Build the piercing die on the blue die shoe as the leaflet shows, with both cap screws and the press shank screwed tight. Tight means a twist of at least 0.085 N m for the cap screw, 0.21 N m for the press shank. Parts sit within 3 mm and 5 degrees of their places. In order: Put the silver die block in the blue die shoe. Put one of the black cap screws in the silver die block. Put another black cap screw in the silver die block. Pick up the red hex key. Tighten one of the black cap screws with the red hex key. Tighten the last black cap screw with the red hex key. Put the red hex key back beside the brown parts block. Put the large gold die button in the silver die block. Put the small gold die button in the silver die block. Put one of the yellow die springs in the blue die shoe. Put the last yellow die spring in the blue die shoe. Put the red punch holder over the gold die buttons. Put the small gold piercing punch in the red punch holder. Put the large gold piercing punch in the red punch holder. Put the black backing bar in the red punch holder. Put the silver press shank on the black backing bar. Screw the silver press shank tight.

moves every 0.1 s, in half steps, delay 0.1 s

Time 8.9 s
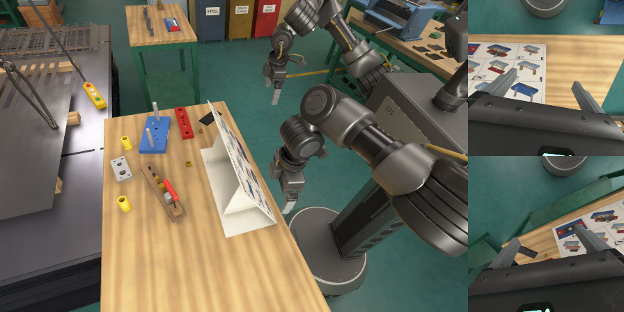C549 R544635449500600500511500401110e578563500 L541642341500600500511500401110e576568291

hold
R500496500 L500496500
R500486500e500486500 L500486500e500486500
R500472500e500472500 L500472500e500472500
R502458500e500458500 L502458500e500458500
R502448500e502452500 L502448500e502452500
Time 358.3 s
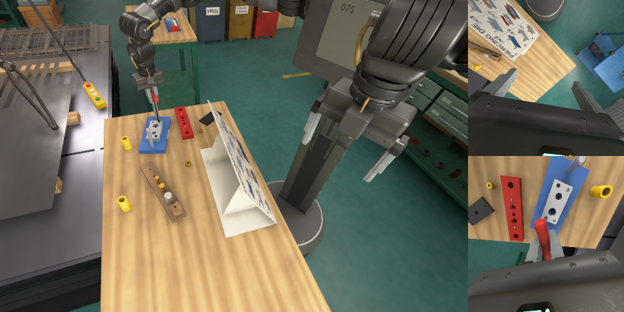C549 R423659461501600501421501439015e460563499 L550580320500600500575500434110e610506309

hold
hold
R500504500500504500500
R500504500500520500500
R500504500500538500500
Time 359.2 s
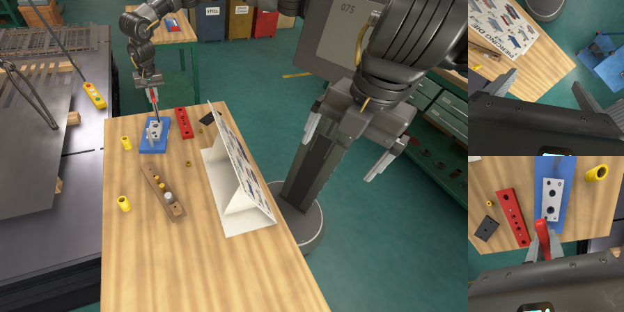C549 R423659461501600501406501467015e461564499 L550580320500600500575500434110e610506309

R500506500500554500500
R500506500500552500500
R500506500500552500500
R500506500500552500500
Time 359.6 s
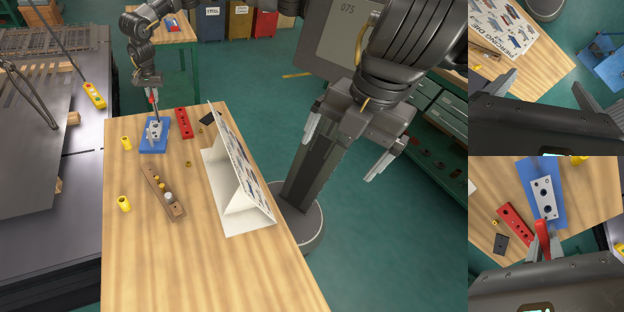C549 R423659461501600501400501501015e461564499 L550580320500600500575500434110e610506309

R498506500500554500500
R498506500500554500500
R498506500500554500500
R502506500500554502500
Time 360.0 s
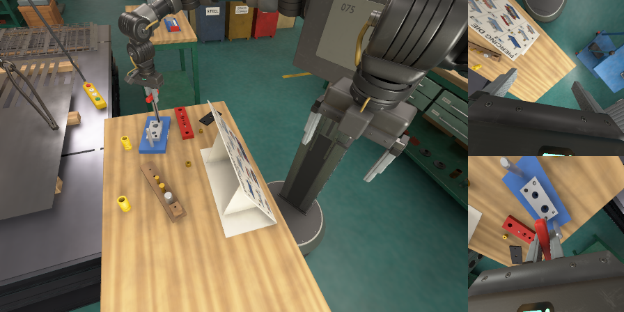C549 R423659461501600501407501536015e461565499 L550580320500600500575500434110e610506309

R500506500500552502500
R498506500500552500500
R498506500500552500500
R498506500500554500500
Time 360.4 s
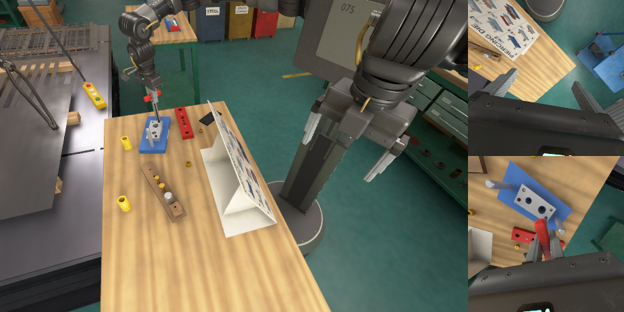C549 R423659461501600501424500565015e461566500 L550580320500600500575500434110e610506309

R500506500500554502500
R498506500500554500500
R498506500500552500500
R498506500500552500500
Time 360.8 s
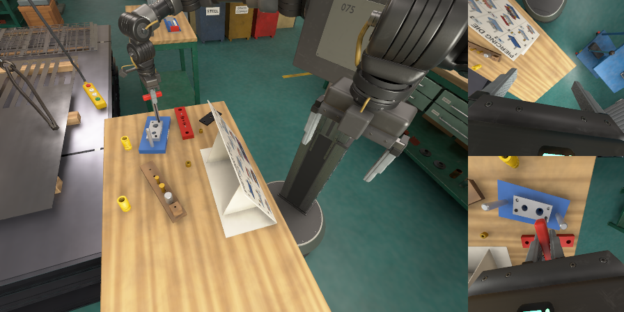C549 R423659461501600501451500587015e461567500 L550580320500600500575500434110e610506309

R500506500500552502500
R500506500500554502500
R500506500500554502500
R498506500500554500500
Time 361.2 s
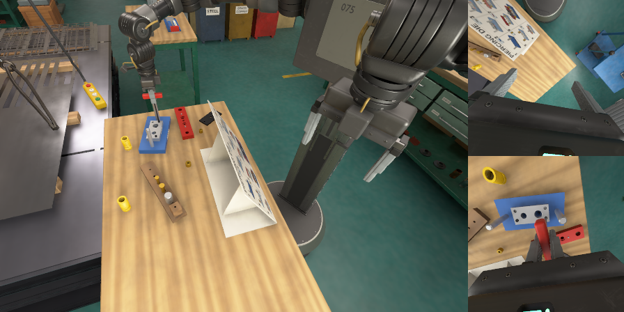C549 R423659461501600501484499599015e461568500 L550580320500600500575500434110e610506309

R498506500500554500500
R498506500500552500500
R498506500500552500500
R500506500500552502500
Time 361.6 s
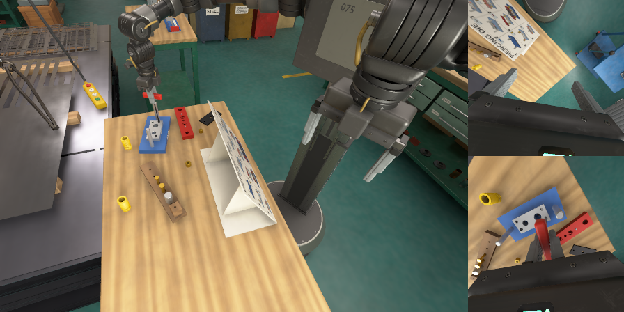C549 R423659461501600501518499598015e461568500 L550580320500600500575500434110e610506309

R500506500500554502500
R498506502500554500500
R498506500500554500500
R498506502500554500500
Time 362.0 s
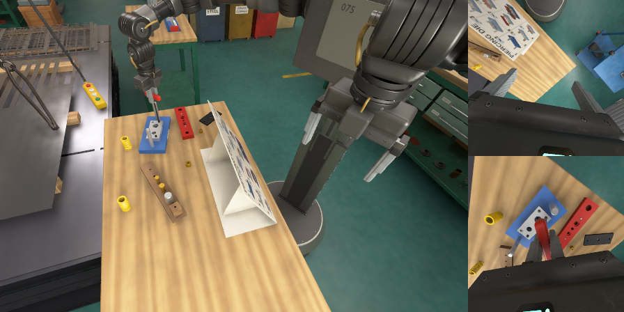C549 R423659461501600501551499586015e462569500 L550580320500600500575500434110e610506309

R500506502500552502500
R498506502500552500500
R498506502500552500500
R498506502500554500500
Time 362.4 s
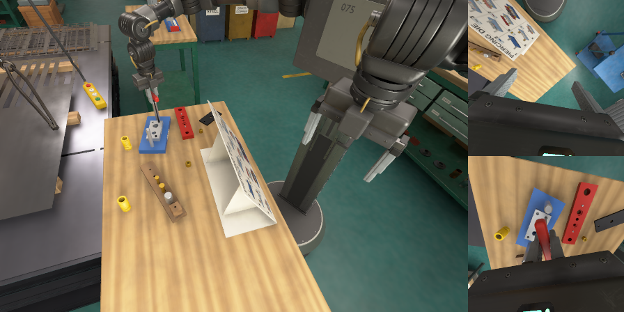C549 R423659461501600500577499564015e462570501 L550580320500600500575500434110e610506309

R502506502500554502500
R498506500502554500500
R498506500502554500500
R500506498502554500500
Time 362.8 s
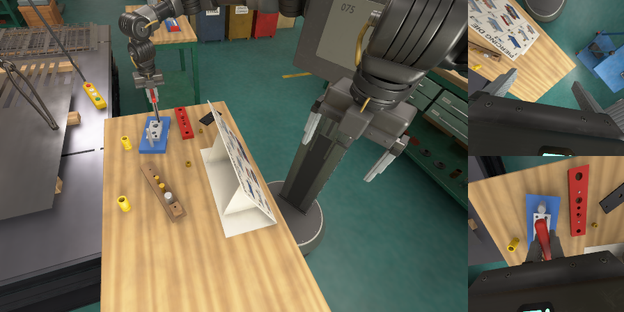C549 R423659461501600500594499533015e462570501 L550580320500600500575500434110e610506309

R502506502500552502500
R498506502500554500500
R500506500500552500500
R500506502500554500500
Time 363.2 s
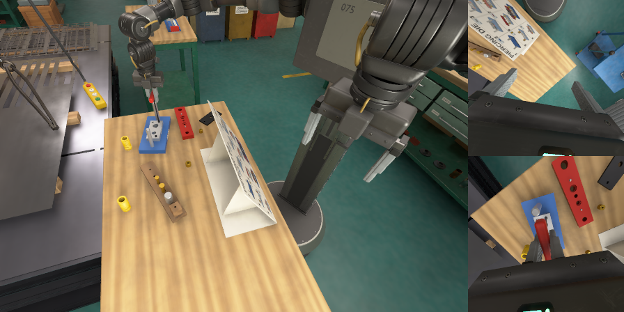C549 R423659461501600500600499499015e462571501 L550580320500600500575500434110e610506309

R500506502500552500500
R496506503500554498500
R500506502500554500500
R500506502500554500500
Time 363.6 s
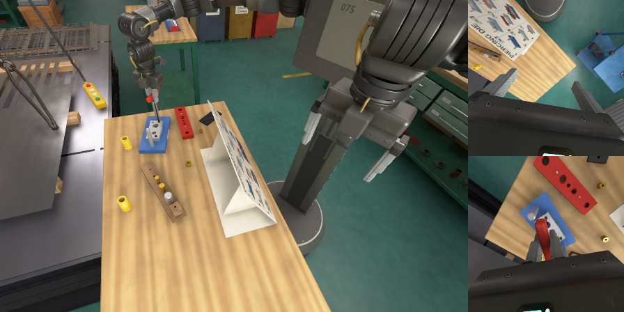C549 R423659461501600501593499464015e462572501 L550580320500600500575500434110e610506309

R500506502500552500500
R500506500502552500500
R500506500502554500500
R500506502500552500500
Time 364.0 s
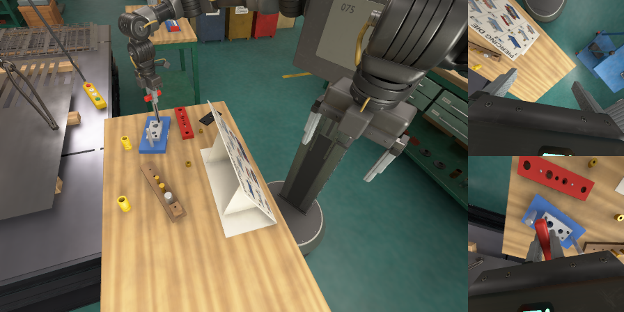C549 R423659461500600501576500435015e463573501 L550580320500600500575500434110e610506309

R500506500500554500500
R500506502500552500500
R500506502500554500500
R500506500500552500500
